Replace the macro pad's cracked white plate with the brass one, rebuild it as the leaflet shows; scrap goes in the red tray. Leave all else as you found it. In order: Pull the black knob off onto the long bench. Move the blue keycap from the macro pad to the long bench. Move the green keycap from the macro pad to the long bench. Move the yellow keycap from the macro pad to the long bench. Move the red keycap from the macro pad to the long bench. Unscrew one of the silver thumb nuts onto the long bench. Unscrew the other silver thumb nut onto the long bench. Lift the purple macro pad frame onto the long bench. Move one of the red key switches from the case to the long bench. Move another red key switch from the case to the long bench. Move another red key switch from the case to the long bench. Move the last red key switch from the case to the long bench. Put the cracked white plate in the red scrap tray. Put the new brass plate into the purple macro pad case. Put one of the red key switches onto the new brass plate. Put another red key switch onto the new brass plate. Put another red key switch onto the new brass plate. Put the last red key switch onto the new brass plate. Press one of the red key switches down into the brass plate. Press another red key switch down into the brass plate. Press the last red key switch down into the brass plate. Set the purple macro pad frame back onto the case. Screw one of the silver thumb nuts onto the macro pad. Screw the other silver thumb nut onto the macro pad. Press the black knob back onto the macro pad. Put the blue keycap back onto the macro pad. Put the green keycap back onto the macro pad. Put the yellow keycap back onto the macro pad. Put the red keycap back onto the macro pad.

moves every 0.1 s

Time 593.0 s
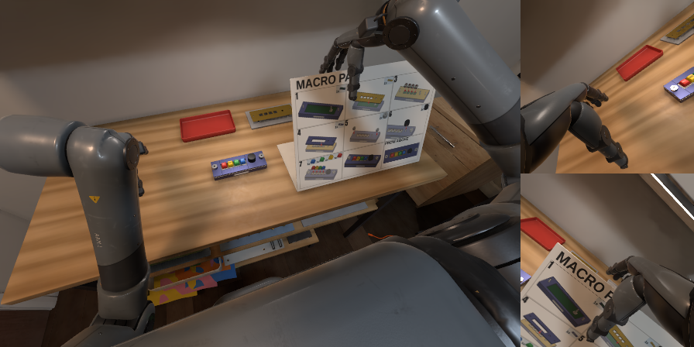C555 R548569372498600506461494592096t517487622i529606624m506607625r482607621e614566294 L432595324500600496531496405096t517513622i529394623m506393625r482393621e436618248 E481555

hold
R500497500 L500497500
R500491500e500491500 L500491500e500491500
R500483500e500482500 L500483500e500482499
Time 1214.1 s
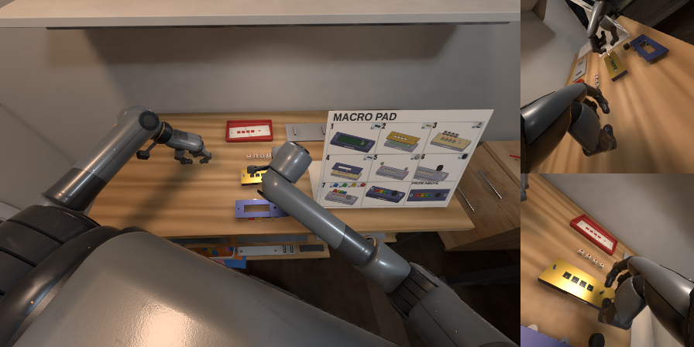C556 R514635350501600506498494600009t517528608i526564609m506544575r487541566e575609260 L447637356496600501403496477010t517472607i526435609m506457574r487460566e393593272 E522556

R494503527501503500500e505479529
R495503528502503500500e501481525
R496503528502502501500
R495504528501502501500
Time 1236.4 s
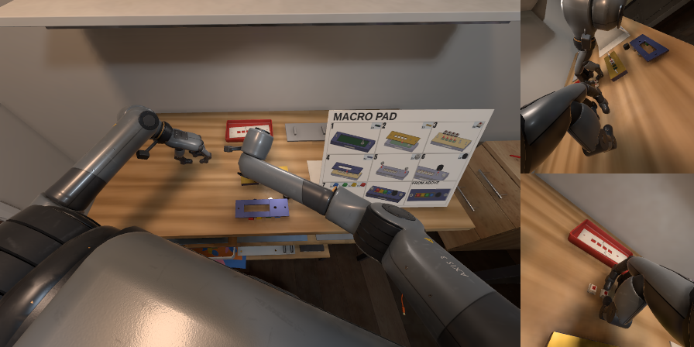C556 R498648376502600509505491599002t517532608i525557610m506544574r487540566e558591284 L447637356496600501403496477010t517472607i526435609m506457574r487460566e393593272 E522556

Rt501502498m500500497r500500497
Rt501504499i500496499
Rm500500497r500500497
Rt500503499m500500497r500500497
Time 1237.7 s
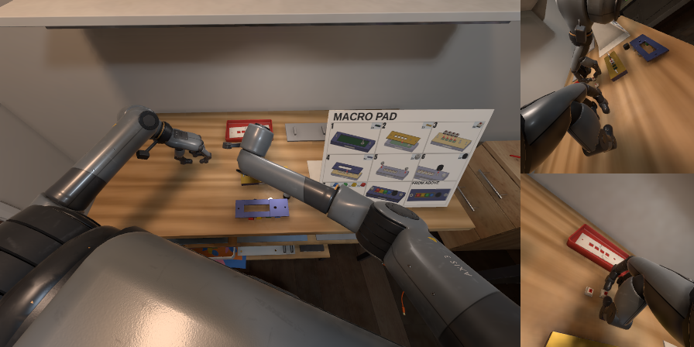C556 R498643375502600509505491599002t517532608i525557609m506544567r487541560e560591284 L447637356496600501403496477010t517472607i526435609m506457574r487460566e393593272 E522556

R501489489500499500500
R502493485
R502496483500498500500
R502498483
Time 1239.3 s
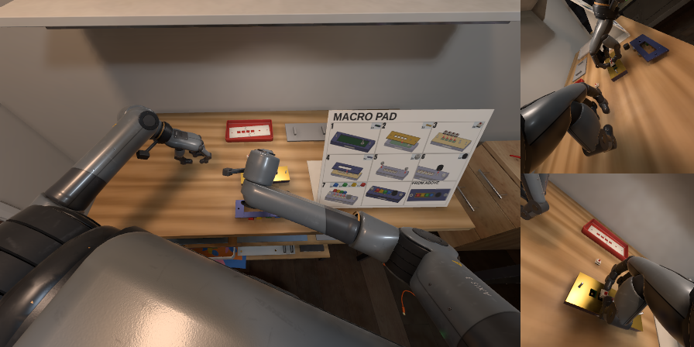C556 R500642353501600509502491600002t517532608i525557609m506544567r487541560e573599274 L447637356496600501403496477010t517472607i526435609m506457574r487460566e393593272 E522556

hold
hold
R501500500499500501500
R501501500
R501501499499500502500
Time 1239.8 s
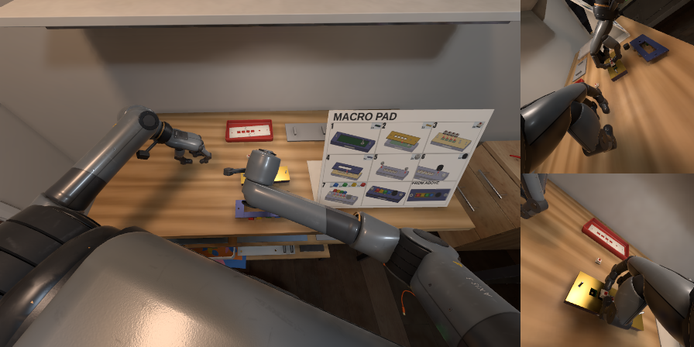C556 R500643352500600508502492600002t517532608i525557609m506544567r487541560e573599274 L447637356496600501403496477010t517472607i526435609m506457574r487460566e393593272 E522556

R501500499498500502500
hold
R500500499
R500501499
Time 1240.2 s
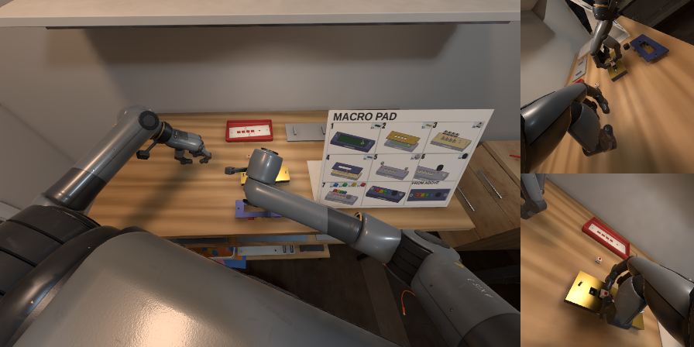C556 R501643352498600507502493600002t517532608i525557609m506544567r487541560e574599274 L447637356496600501403496477010t517472607i526435609m506457574r487460566e393593272 E522556

hold
R500501500
R499502500
hold
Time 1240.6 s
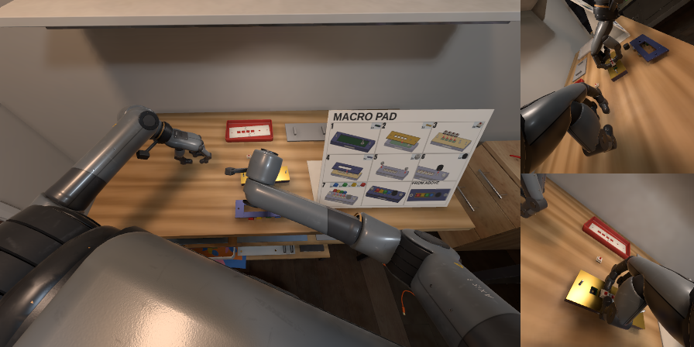C556 R501644352499600507502493600002t517532608i525557609m506544567r487541560e574599274 L447637356496600501403496477010t517472607i526435609m506457574r487460566e393593272 E522556

R500501500
R500501500
R500502499
hold
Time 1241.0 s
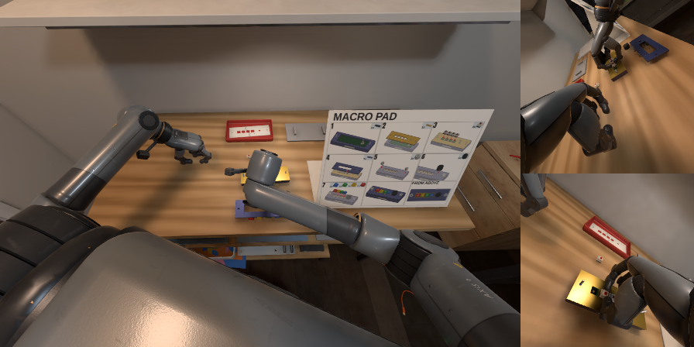C556 R500644352499600507502493600002t517532608i525557610m506544567r487541560e574599273 L447637356496600501403496477010t517472607i526435609m506457574r487460566e393593272 E522556

R500501500
R500500500
Rt501504499i500496497r500500499
hold
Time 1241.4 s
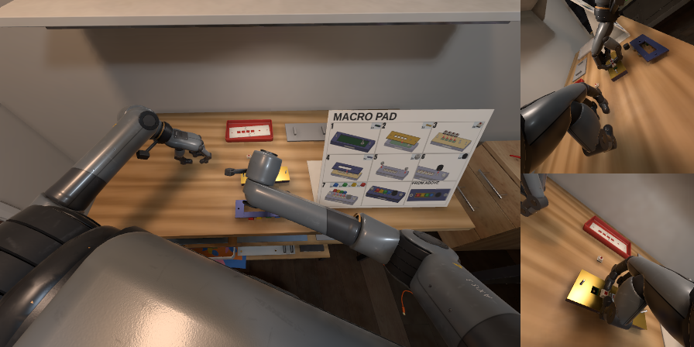C556 R500645352499600507502494600002t517532607i525556609m506544567r487541560e573599273 L447637356496600501403496477010t517472607i526435609m506457574r487460566e393593272 E522556

hold
hold
hold
Rt501502500i500497499
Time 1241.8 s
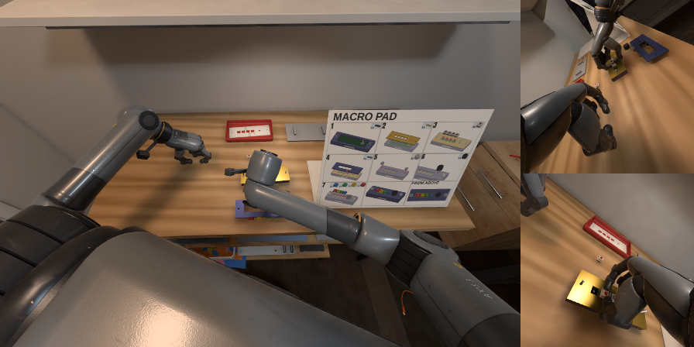C556 R500645352499600507502493600002t517532608i525556609m506544567r487541559e573599273 L447637356496600501403496477010t517472607i526435609m506457574r487460566e393593272 E522556

Rt500501500i500499500
Rt500499500i500501500
Rt500498500i500502500
Rt500497500i500503500
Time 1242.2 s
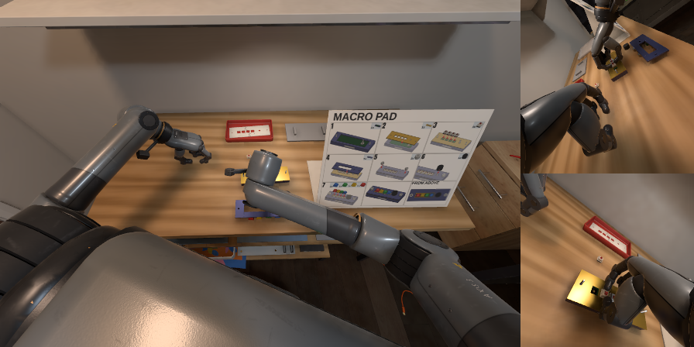C556 R500645352499600507502493600003t517531608i525557609m506544567r487541559e573599273 L447637356496600501403496477010t517472607i526435609m506457574r487460566e393593272 E522556

Rt500496500i500503500
Ri500506500m500500503r500499503
Rt500499500m500500505r500499505
Rm500500506r500499505
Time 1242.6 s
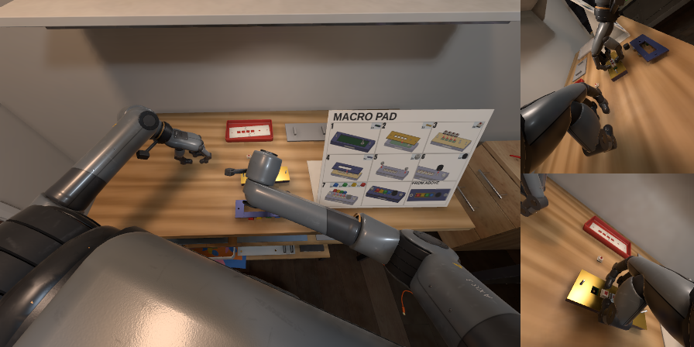C556 R500645352499600507502493600009t517528608i525563609m506544570r487540562e573599273 L447637356496600501403496477010t517472607i526435609m506457574r487460566e393593272 E522556

Rr500500504
Rm500500503r500500503
R500499500
hold
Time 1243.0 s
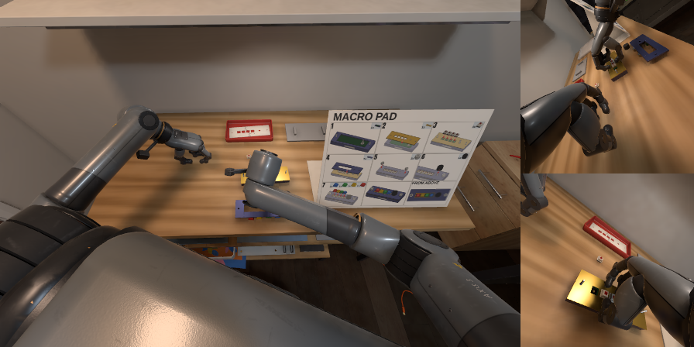C556 R500644352499600507502493600009t517528608i526564609m506543575r487540566e573599273 L447637356496600501403496477010t517472607i526435609m506457574r487460566e393593272 E522556

R500498500
hold
hold
hold
R500495500
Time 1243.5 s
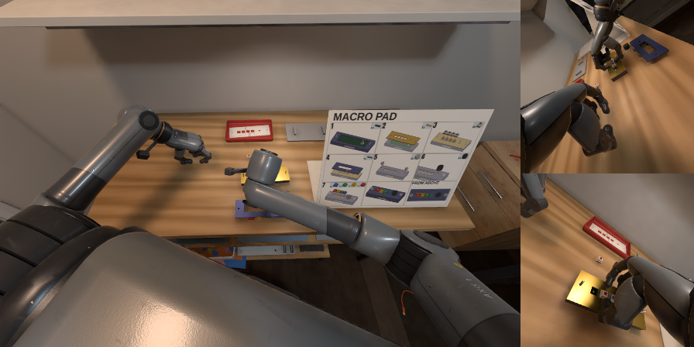C556 R500644352499600507502493600009t517528608i526564609m506543575r487540567e574599274 L447637356496600501403496477010t517472607i526435609m506457574r487460566e393593272 E522556

R500490501
R498487505
R497487509501501500500
R496492515501501499500
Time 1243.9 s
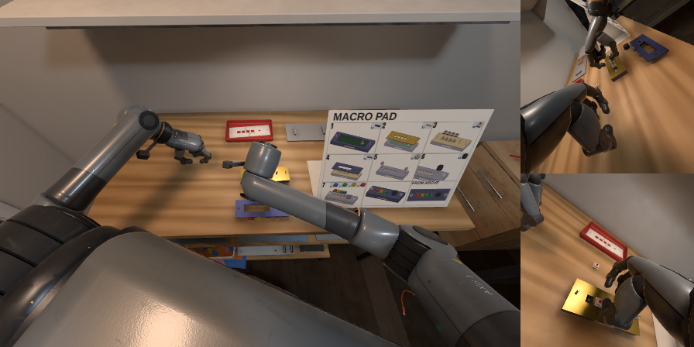C556 R500639354498600507503493600009t517528608i526564609m506543575r487540567e572598275 L447637356496600501403496477010t517472607i526435609m506457574r487460566e393593272 E522556

R495497519501501499500
R494500521501501499500
R494501520501501499500
R493502521501501499500
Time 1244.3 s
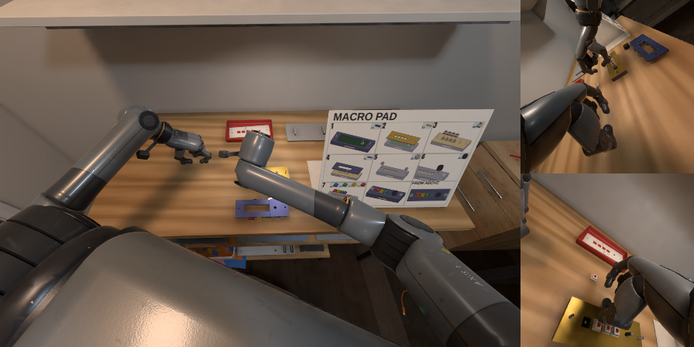C556 R497639364501600508504492600009t517528608i526564609m506543575r487540567e566595280 L447637356496600501403496477010t517472607i526435609m506457574r487460566e393593272 E522556

R492503520
R492504519e484490510
R492505518501500500500e486486512
R492509517e488485512
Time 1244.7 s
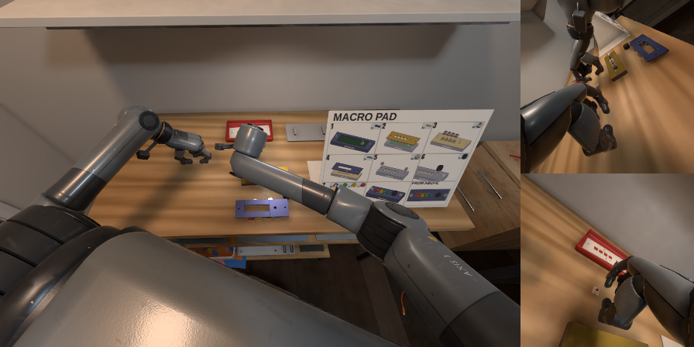C556 R494641371501600508504492600009t517528608i526564609m506544575r487540567e559590284 L447637356496600501403496477010t517472607i526435609m506457574r487460566e393593272 E522556

R493512513e489486510
R496513508e493491506
R499513503e497496503
R500511500e499498502
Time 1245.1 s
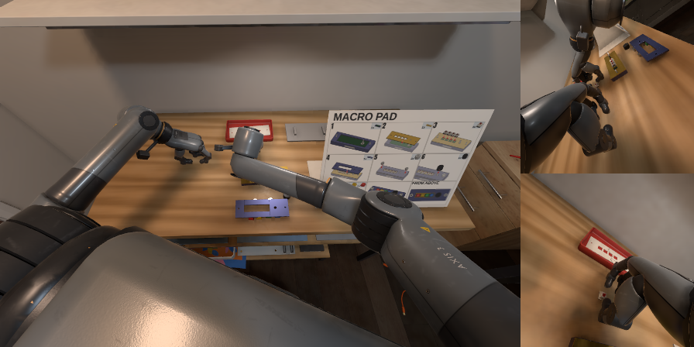C556 R492647375501600509504491600009t517528608i526564609m506544575r487540567e556586287 L447637356496600501403496477010t517472607i526435609m506457574r487460566e393593272 E522556

R500508499e500497502
hold
hold
hold
Rt501505500i500495500
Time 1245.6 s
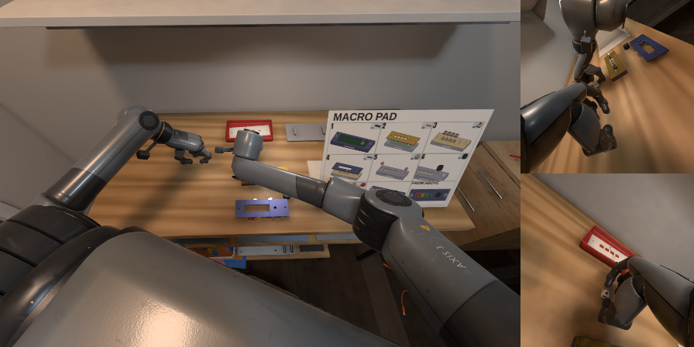C556 R492648375501600509504491599009t517528608i526564609m506544575r487540567e556585288 L447637356496600501403496477010t517472607i526435609m506457574r487460566e393593272 E522556

hold
Ri499495500
R500500500i500495500
Rt500502500i500495500
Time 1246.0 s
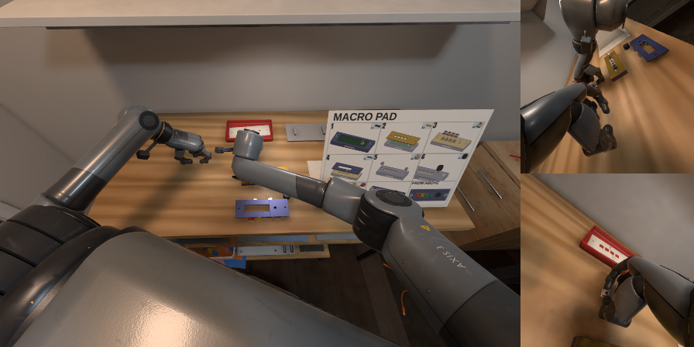C556 R492648375501600509504491599002t518533608i525558609m506544575r487540567e556585288 L447637356496600501403496477010t517472607i526435609m506457574r487460566e393593272 E522556

Rt500497500i500495500
Rt500500499i500498499
Rt500502498i500498498m500500497r500500497
hold
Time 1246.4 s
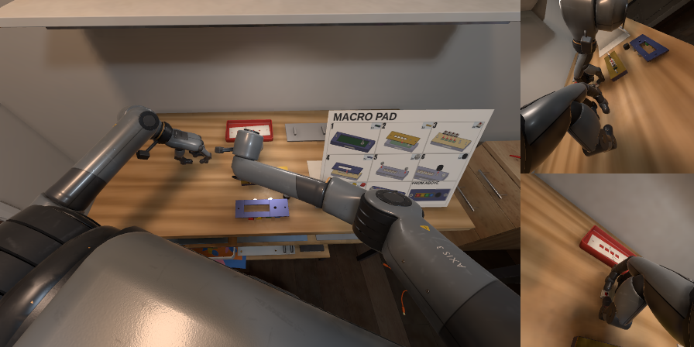C556 R492648375501600509504491599002t517531608i525556609m506544574r487540566e556585288 L447637356496600501403496477010t517472607i526435609m506457574r487460566e393593272 E522556

Rt501506498i500497498m500500497r500500497
Rm500500497r500500497
Rm500500497r500500497
Rt500504499m500500497
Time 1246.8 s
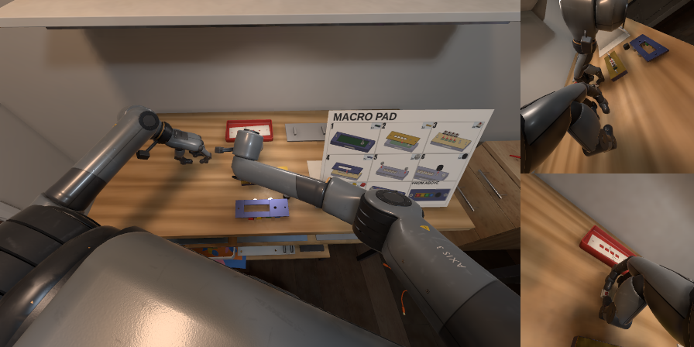C556 R492648375501600509504491599002t517532608i525557609m506544570r487540561e556585288 L447637356496600501403496477010t517472607i526435609m506457574r487460566e393593272 E522556

Rm500500497r500501498
hold
R500498500
R500495500e503495503
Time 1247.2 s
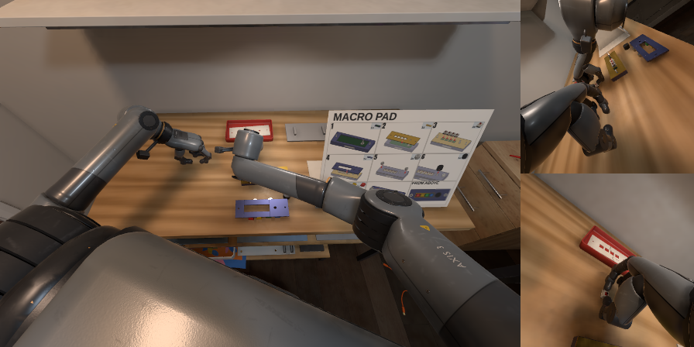C556 R492648375501600509504491599002t517532608i525556609m506544567r487541560e556585288 L447637356496600501403496477010t517472607i526435609m506457574r487460566e393593272 E522556

R500490499e506489506
R501485499e507488507
R501484497e509492504
R501488491e511497501
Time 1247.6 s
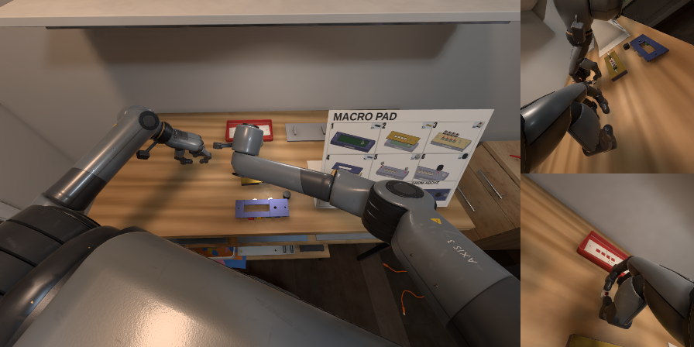C556 R492642374501600509504491599002t517532608i525556609m506544567r487541560e559581290 L447637356496600501403496477010t517472607i526435609m506457574r487460566e393593272 E522556

R503491487500499500500
R503495484
R504497483499499500500
R503498483499498499500
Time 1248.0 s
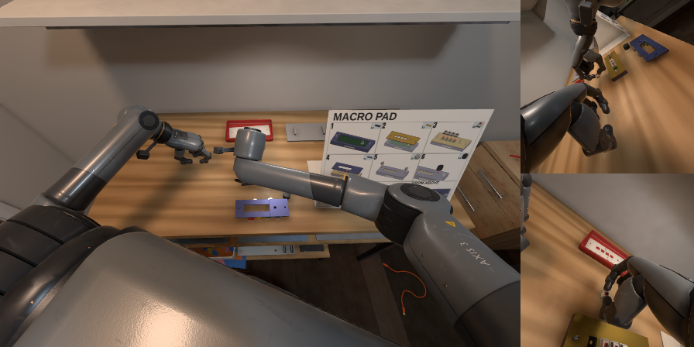C556 R493640368501600509503491600002t517532608i525556609m506544567r487541560e565582289 L447637356496600501403496477010t517472607i526435609m506457574r487460566e393593272 E522556

R502498483
R503499482
R504500482t501505498
R504501482
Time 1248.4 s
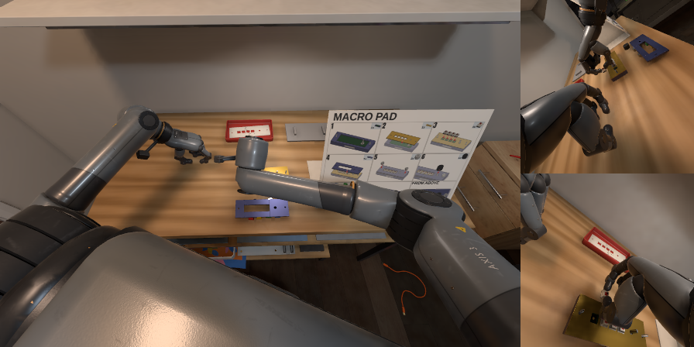C556 R495639360501600509502491600002t517532608i525556609m506544567r487541560e570584287 L447637356496600501403496477010t517472607i526435609m506457574r487460566e393593272 E522556

R503501482
R502501483500500500500e510501496
R501503485
R501505490
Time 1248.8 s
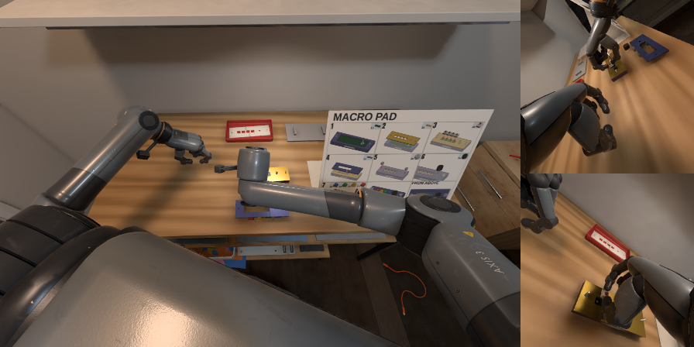C556 R495641353501600509502491600002t517532608i525557609m506544567r487541560e574585285 L447637356496600501403496477010t517472607i526435609m506457574r487460566e393593272 E522556

R501507494
R501507498
R500505500
hold
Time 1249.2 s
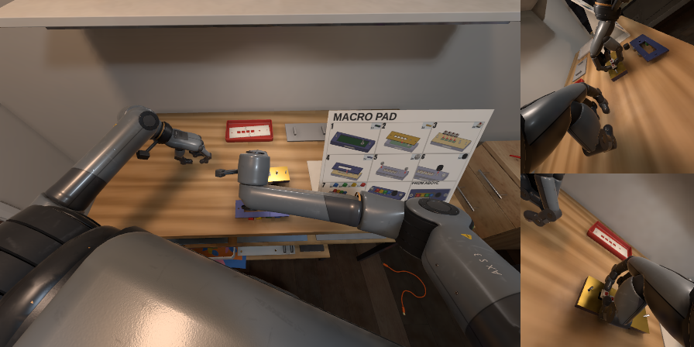C556 R496643352501600509502491600002t517532608i525557609m506544567r487541560e574586284 L447637356496600501403496477010t517472607i526435609m506457574r487460566e393593272 E522556

hold
hold
R500500499499500501500
R499500499499501501500
R499500499499501502500
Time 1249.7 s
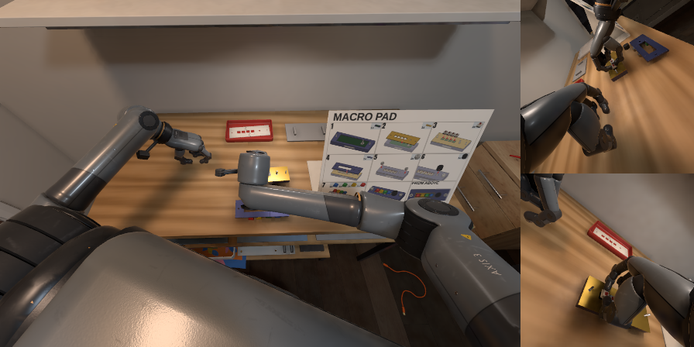C556 R495643352500600508503492600002t517532608i525557609m506544567r487541560e574587284 L447637356496600501403496477010t517472607i526435609m506457574r487460566e393593272 E522556

R499500499498501502500
R500501499
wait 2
R500500500
R500501500
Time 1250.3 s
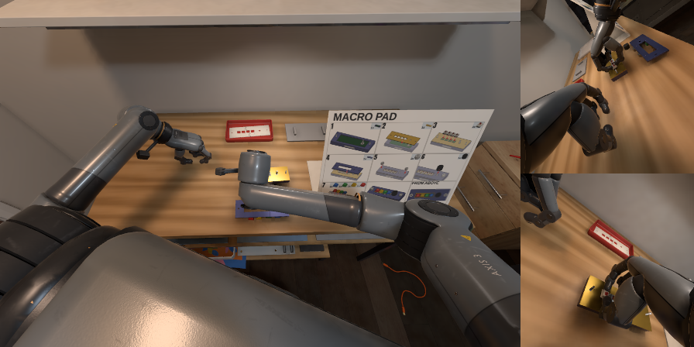C556 R495643351499600506503494600002t517532608i525557609m506544567r487541560e574587283 L447637356496600501403496477010t517472607i526435609m506457574r487460566e393593272 E522556

hold
R500501500
R500501500
R500502500
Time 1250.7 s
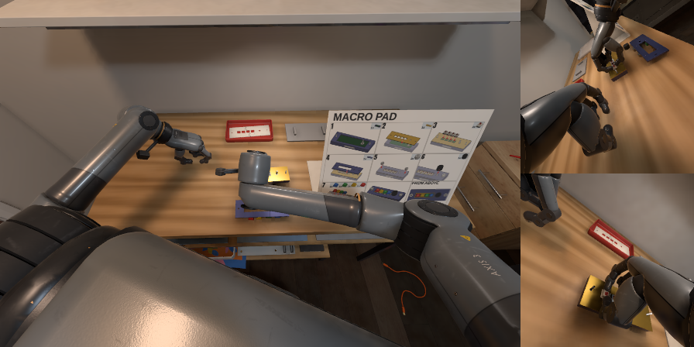C556 R495644351499600506503494600002t517532608i525557609m506544567r487541560e574587283 L447637356496600501403496477010t517472607i526435609m506457574r487460566e393593272 E522556

hold
hold
hold
hold
hold
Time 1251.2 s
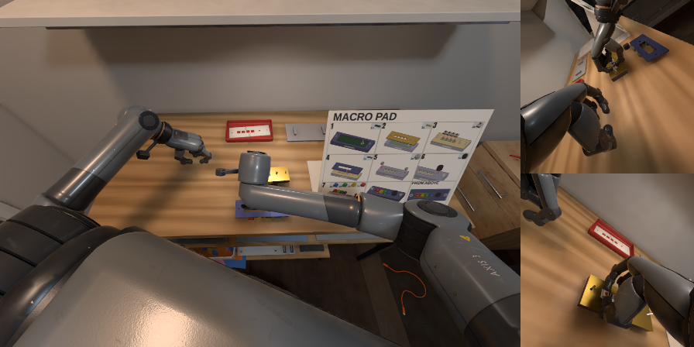C556 R495644351499600506503494600002t517532608i525557609m506544567r487541560e574587283 L447637356496600501403496477010t517472607i526435609m506457574r487460566e393593272 E522556

Rt501502499i500498499
Rt500499500i500499500
Ri500501500
Rt500498500i500502500
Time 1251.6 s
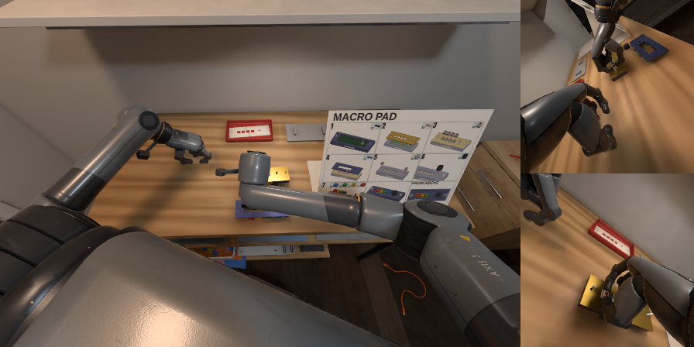C556 R495644351499600506503494600002t517531608i525557609m506544567r487541560e574587283 L447637356496600501403496477010t517472607i526435609m506457574r487460566e393593272 E522556

Rt500497500i500503500
Rt500496500i501506500m500500501r500500501
Rt500497500i501506500m500500504r500499504
Rt500499500m500500506r500499505
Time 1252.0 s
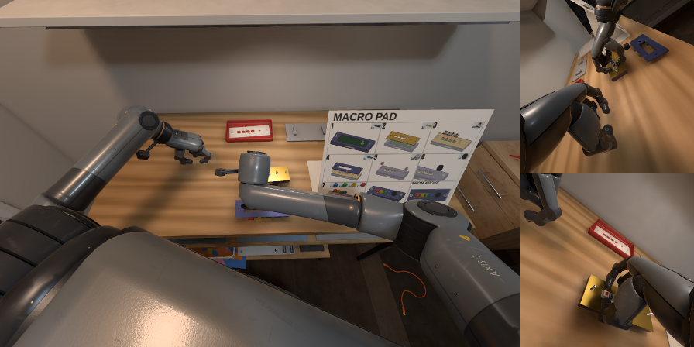C556 R495644351499600506503494600009t517528608i525563609m506543569r487541562e574587283 L447637356496600501403496477010t517472607i526435609m506457574r487460566e393593272 E522556

Rm500500506r500499505
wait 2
R500500500m500500501r500500501
hold
R500499500
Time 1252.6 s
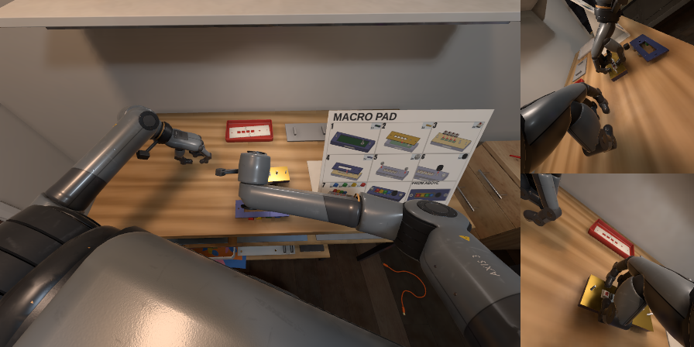C556 R495644351499600506503494600009t517528608i526564609m506543575r487540567e574587283 L447637356496600501403496477010t517472607i526435609m506457574r487460566e393593272 E522556

hold
R500499500
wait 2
Lt504499501i500496502m500500502
Lt524487503i502481508m500497517r500501507
